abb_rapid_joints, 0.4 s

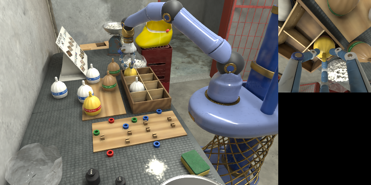R joints 33 49 -29 70 23 66 11, 435 -433 121, 0 0 -100, 28 -96 0, 31, tips 0 -23 147, 20 12 146, -21 12 147. Torso joints 456. Base. Camera 618 690 632, -18 -83 -53, -98 22 -1
MoveAbsJ [33.0,49.0,-28.8,70.5,23.2,66.2,11.1], vmax, fine, tool0;
g_MoveTo 31.2;
Set_thumb [0.0,-23.4,147.0];
Set_index [20.3,11.6,146.5];
Set_middle [-20.8,12.2,146.8];
Set_torso [455.6];
Set_base [0.0,0.0,0.0];

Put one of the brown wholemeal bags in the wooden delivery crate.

MoveAbsJ [32.8,48.4,-28.9,70.5,23.0,66.8,11.3], vmax, fine, tool0;
g_MoveTo 31.0;
Set_thumb [0.0,-23.5,147.0];
Set_index [20.1,11.4,146.9];
Set_middle [-20.9,12.4,146.9];
Set_base [0.0,0.1,0.0];
